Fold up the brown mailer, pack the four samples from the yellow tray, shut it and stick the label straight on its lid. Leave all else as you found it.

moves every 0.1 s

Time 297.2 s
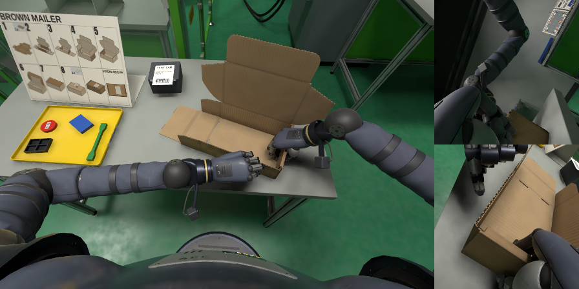C558 R555643326512599494411514543004t516542623i521560623m504562623r488562621l473562609e626592264 L532628309571560536430568524000t521456581i517452624m506456574r490460566l478462559e403607289

L523502496
L508501499
hold
hold
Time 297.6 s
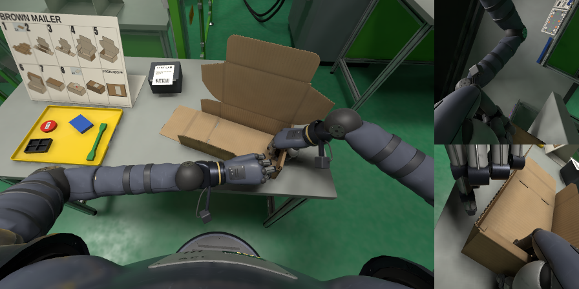C558 R554643326512599494410513543004t516543623i521561623m504562623r488562621l473562609e626592264 L538629307570561536430567524000t521456581i517452624m506456574r490460566l478462559e408609291

hold
L501500502
L501499504
L501499505
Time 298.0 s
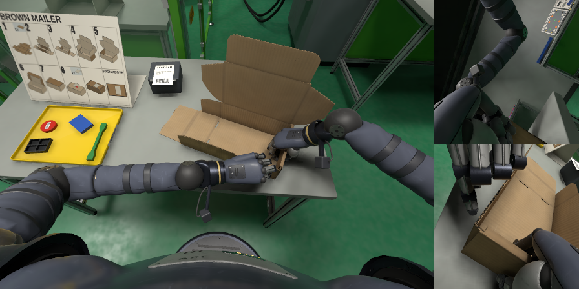C558 R554643326512599494410513543004t516543623i521561623m504562623r488562621l473562609e626592264 L538629308571561536430567524000t521456581i517452624m506456574r490460566l478462559e408609292

L502500504
L502500504
L501499504500500499500
L501499505
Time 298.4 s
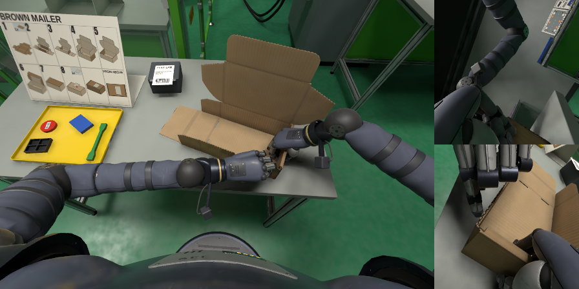C558 R554643326512599494410513543004t516543623i521561623m504562623r488562621l473562609e626592264 L538628309571561536430567524000t521456581i517453624m506456574r490460566l478462559e409609292

L502500506
L502500506i500499500
R502507500 L502500504
Li500498501
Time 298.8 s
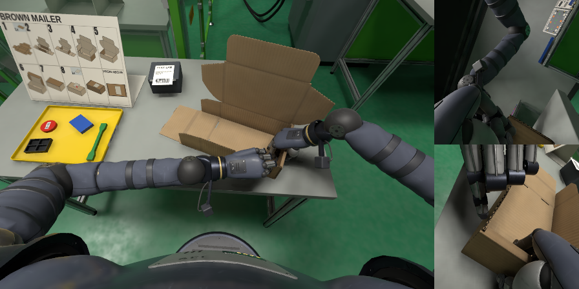C558 R554643327512599494410513543004t516542623i521560623m504562623r488562621l473562609e626592264 L539628311571560536430568524000t521456581i518454624m506456574r490460566l478462559e409608293

R502506499
Li499497501
Li499497501
Li499496501
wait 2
L501500502
Li499495502
L500500501
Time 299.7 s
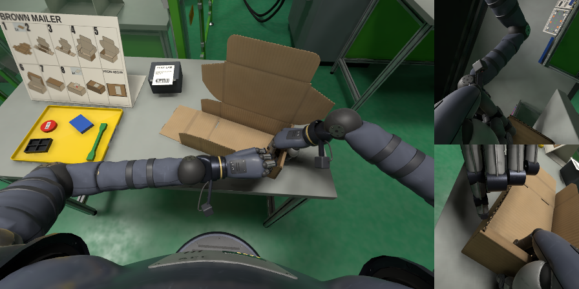C558 R554643326512599494411513543004t516543623i521561623m504562623r488562621l473562609e626592264 L539628311571560536430568524000t521456581i517454624m506456574r490460566l478462559e409608293

L500498498
L501495495
L502489494498498502500
L504484496497496505500i500502499
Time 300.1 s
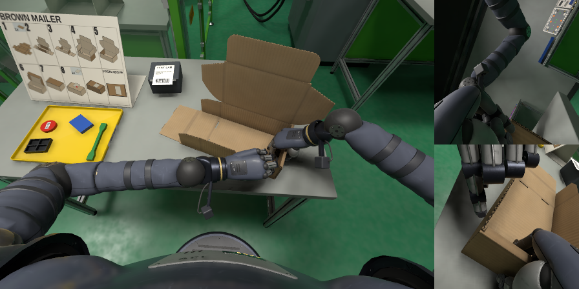C558 R554643326512599494411513543004t516543623i521561623m504562623r488562621l473562609e626592264 L539625309570562536429567523000t521456581i517449625m506456574r490460566l478462559e409608294

L510484500495494507500
L514487504493492509500i500503499
L516491510492492510500i500501500
L515496514493493509500
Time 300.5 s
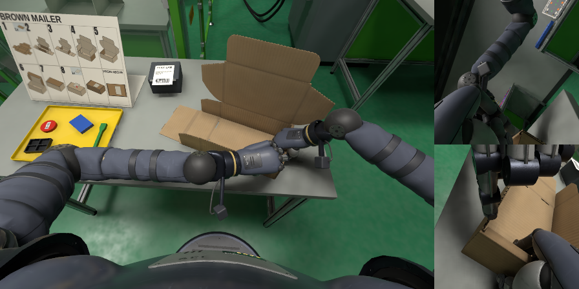C558 R554643326512599494411513543004t516543623i521561623m504562623r488562621l473562609e626592264 L544620311558573537420559509000t521456581i517452625m506456574r490460566l478462559e417603304

L510502511495495506500
L505506506498497503500
L501505503
hold
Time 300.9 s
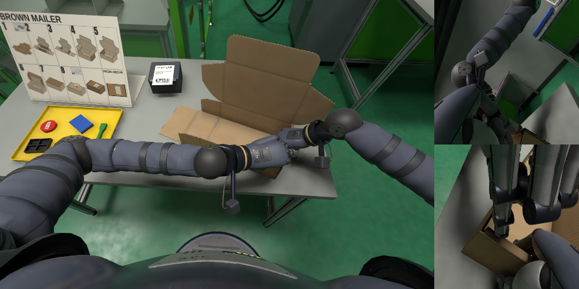C558 R554643326512599494411513543004t516543623i521561623m504562623r488562621l473562609e626592264 L546621314551578536416555502000t521456581i517452625m506456574r490460566l478462559e421601307

hold
hold
L501502500499500500500
L502504500
L503506500
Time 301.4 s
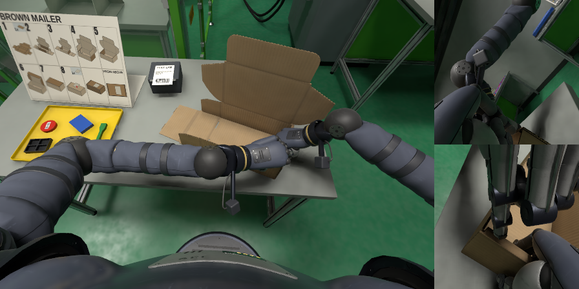C558 R554643326512599494411513543004t516543623i521560623m504562623r488562621l473562609e626592264 L546622314552578536416555502000t521456581i517452625m506456574r490460566l478462559e421602307

L502507500
L501508501
L501508501
L501509501
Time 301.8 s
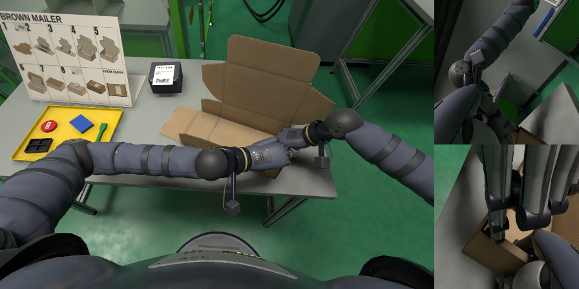C558 R555643327512599494411514543004t515543623i521560623m504562623r488562621l473562609e626592265 L547623314552577536417555502000t521456581i517450625m506456574r490460566l478462559e422603306

R502507500 Li500503499
L501509502
L501510502i501504499
Li501505498
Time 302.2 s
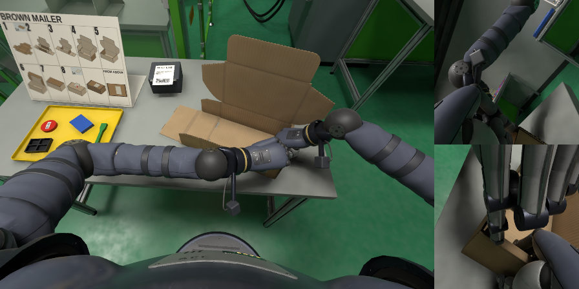C558 R555643327512599494411513543004t516542623i521560623m504562623r488562621l473562609e626592265 L547623314553577536417556502000t521456581i517450625m506456574r490460566l478462559e422603306

L501510502
Li501506498
Li501504499
hold
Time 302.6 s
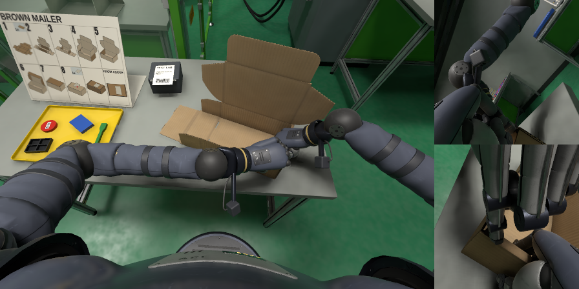C558 R555643327512599494411513543004t516542623i521560623m504562623r488562621l473562609e626592265 L547623314553577536417556502000t521456581i517450625m506456574r490460566l478462559e422604306

L500511502i501505498
Li501507498
hold
Li502510497
Li501507498
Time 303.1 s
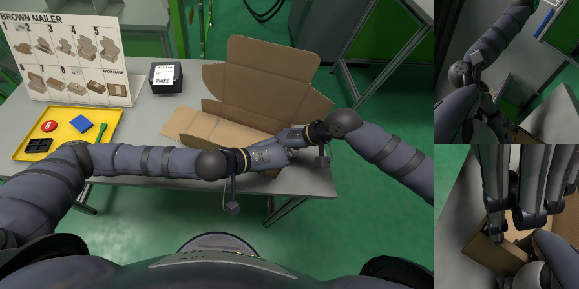C558 R555643327512599494411513543004t516542623i521560623m504562623r488562621l473562609e626592265 L547624314553577536417556502000t521456581i517449626m506456574r490460566l478462559e422604306

Li502509497
Li502509497
Li502510496
hold
Li501511496
R502506500t504525487i499488496m500495498l499500500 Li501510496
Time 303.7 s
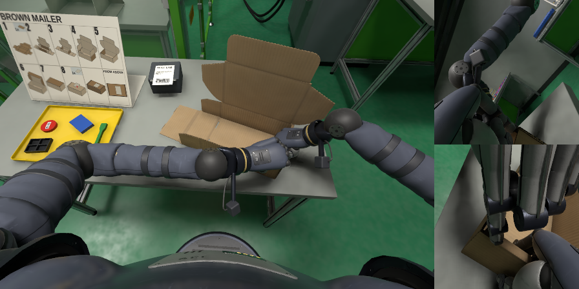C558 R555643327512599494411513543004t516542623i521560623m504562623r488562621l473562609e626592265 L547623314553577536417556502000t521456581i517450625m506456574r490460566l478462559e422604306

R502505500t503520491i500491497m500496499r500497499
R502504500t503516493i500493498m500497499 Li502511496
Rt503514495i500494499m500498500r500498499 Li501509497
Rt502512495i500495499
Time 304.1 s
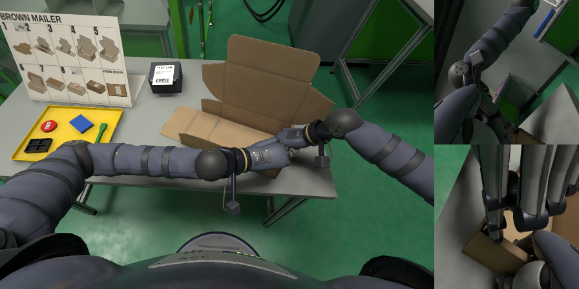C558 R555643327512599494411514543005t516542623i521561623m504562624r487563621l472562609e626592265 L547623314553577536417556503000t521456581i517451625m506456574r490460566l478462559e422604305

Rt502511496m500499500 Li502509496
Rt502510496i500496499r501498500 L500511502
Li502511496
Rt501509496 L500510502
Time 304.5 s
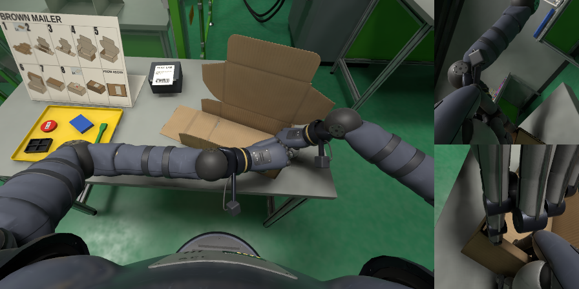C558 R555643327512599494411514543005t516542623i521561623m504563624r488563622l472562609e626592265 L547623314553577536417556502000t521456581i517450625m506456574r490460566l478462559e422604305

Rt501509497 Li502514494
Ri499497499 Li502512495
hold
R502504499t501509497 L499509502i502512495
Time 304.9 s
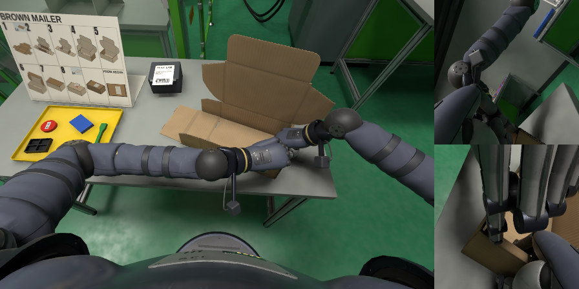C558 R555643327512599494411514543005t516542623i521561623m504563624r488563622l472562609e626592265 L547623314553577536417556502000t521456581i517452625m506456574r490460566l478462559e422603306

L498504502
L497502502
L496501502
L495501503
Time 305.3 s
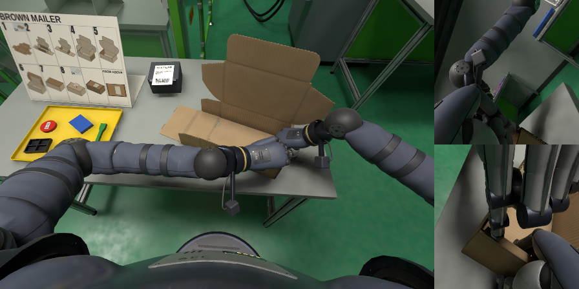C558 R554643326512599494411514543005t516542623i521562623m504563624r488563622l472562609e626592264 L546622314552578536417555502000t521456581i518455623m506456574r490460566l478462559e421602306

R501503500
hold
hold
R501504499 L498505501i501507497
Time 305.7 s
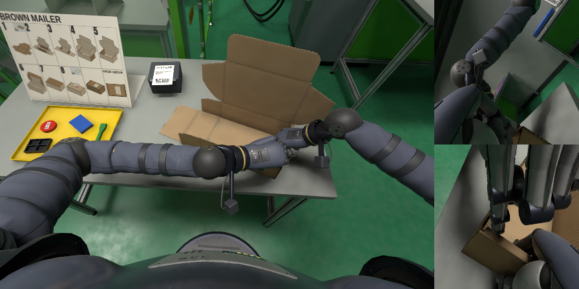C558 R554643326512599493411514543005t516542623i521562623m504563624r488563622l472562609e626592265 L546622314552578536417555502000t521456581i518456623m506456574r490460566l478462559e420602306

L498507501i501506497
L499508502i501505498
L499509502
L499510502
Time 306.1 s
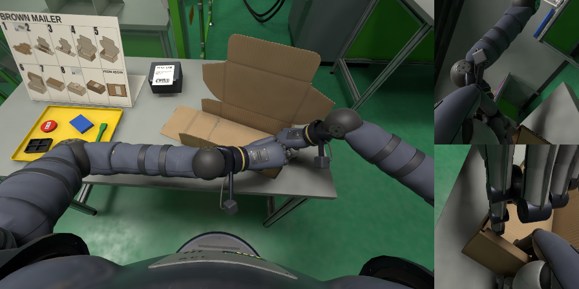C558 R555643326512599494411514543005t516542623i520561623m504563624r488563622l472562609e626592265 L545623314553577536417556502000t521456581i517454624m506456574r490460566l478462559e420603306

Li501505498
L500510502
hold
L501510503
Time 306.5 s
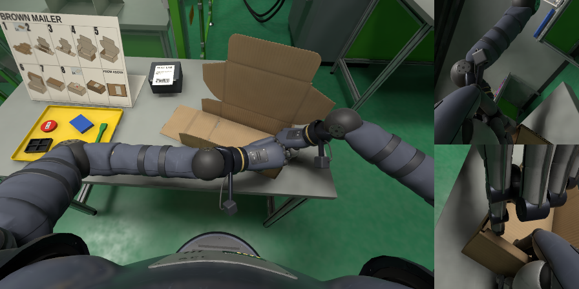C558 R555643327512599494411514543005t516541623i520561623m504563624r488563622l472562609e626592265 L545623314553577536417556502000t521456581i517453624m506456574r490460566l478462559e420603305

L501511503i501506498
hold
hold
L501510503i501506498
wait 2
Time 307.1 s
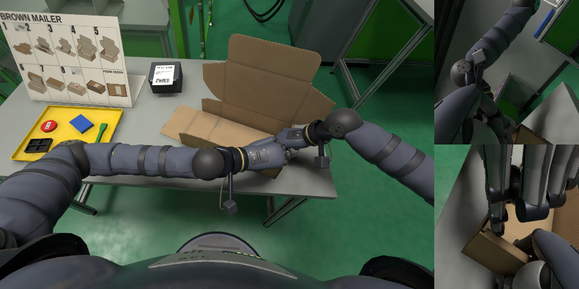C558 R555643327512599494411514543005t516541623i520561623m504563624r488563622l472562609e626592265 L545623314553577536417556502000t521456581i517452624m506456574r490460566l478462559e420603305

hold
L501511503i501505498
hold
hold
Li501505498
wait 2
L501509502
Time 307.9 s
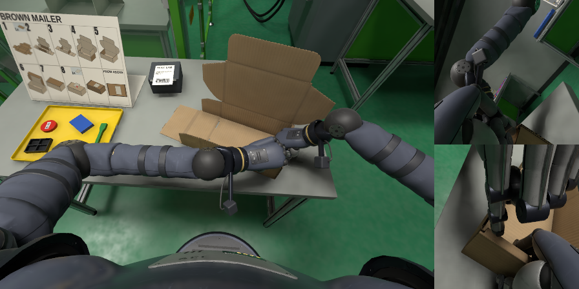C558 R555643327512599494411514543005t516541623i520561623m504563624r488563622l472562609e626592265 L545623314553577536417556502000t521456581i517453624m506456574r490460566l478462559e420603305

L500507502
L500505502
L500505502
L500504502
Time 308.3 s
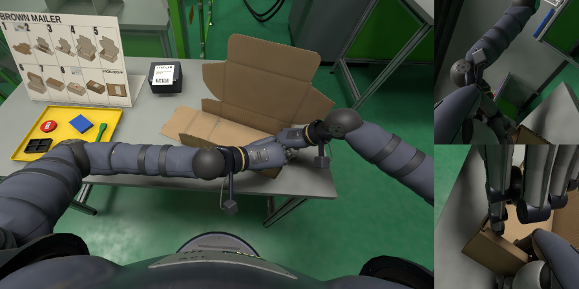C558 R554643326512599494411514543005t516541623i520561623m504563624r488563622l472562609e626592264 L545623314552577536417555502000t521457581i518454624m506456574r490460566l478462559e420603305

R502503500
L500504502
L500503502
R501504500
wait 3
L499504501i500502499
Li500501499
Li500500499
hold
Li500499500
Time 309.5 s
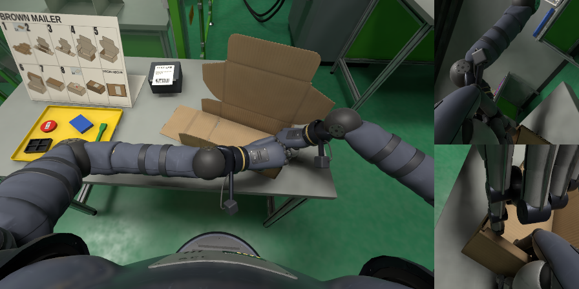C558 R554643326512599493411514543005t516541623i521561623m504563624r488563622l472562609e626592265 L545623314552578536417555502000t521457581i518454624m506456574r490460566l478462559e420602306

R501502500t501505498i500498500m500499500r500499500 Li499498500
R500498500t500501500i500499500m500499500r500499500 Li499497500
R500497501t500499500i500501500m500501500r500501500l500502500 Li499497500
Rt500497500i500502500m500503500r500503500l500503500 Li499496501
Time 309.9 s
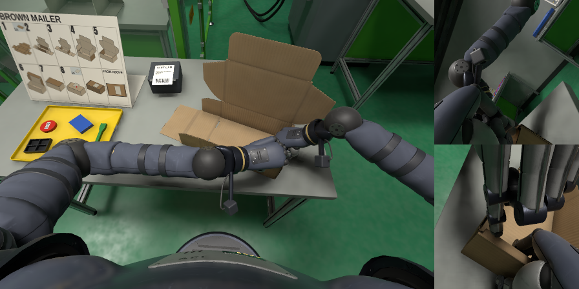C558 R554642326513599493411514543008t516540624i521563624m504563624r488563622l472563609e626592265 L545623314552578535417555502000t521457581i517453624m506456574r490460566l478462559e420602305

Rt500497500i500504500m500504500r500504500l500505500 Li499496501
R499499500t500496500i500504500m500504500r500505500l500504500 Li499495501
Rt500494500m500502500r500503500l500505500 L500503502i499494501
Rt500491501i500502501m500500501l500503500
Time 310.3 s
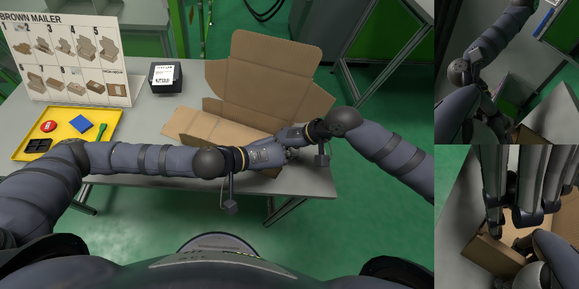C558 R554642326513599493411514543017t515535624i521567624m504568624r488568622l473569609e626592265 L545623314552578536416555502000t521456581i517451625m506456574r490460566l478462559e420602305

Rt500491500r500500499 Li498494501
Ri500499501 Li499494501
Ri500499501
Rt500498500
L500503500i499495501
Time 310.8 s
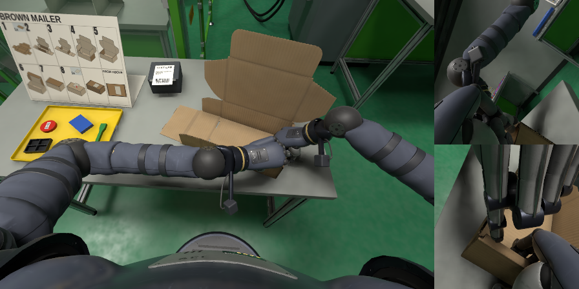C558 R554642326513599493411514543025t515527624i521567625m504567625r488568621l473570609e626592265 L545623314552578536416555502000t521456581i517449625m506456574r490460566l478462559e420602305

hold
hold
hold
Li499497500
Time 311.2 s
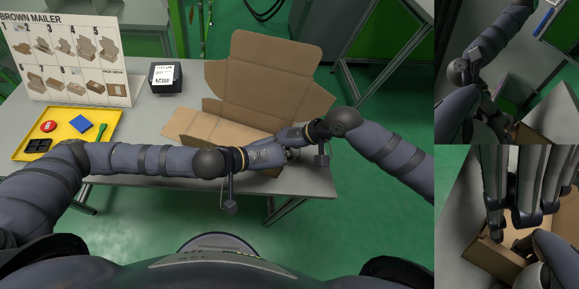C558 R554642326513599493411514543025t515526624i521567626m504567625r488568621l473570609e626592265 L545623314552578536416555502000t521456581i516448626m506456574r490460566l478462559e420603305

hold
Li499498500
R500500499
L500503501
Li499499500
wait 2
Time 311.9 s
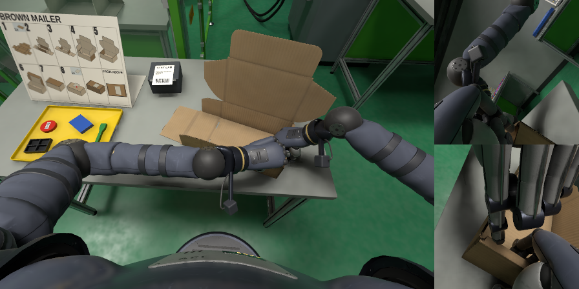C558 R554642326513599493411514543025t515526624i521567626m504567625r488568621l473570609e626592265 L545623314552578536417555502000t521456581i516448626m506456574r490460566l478462559e420603305

L499500500i500500499
L499497500
L499492501
L498489501
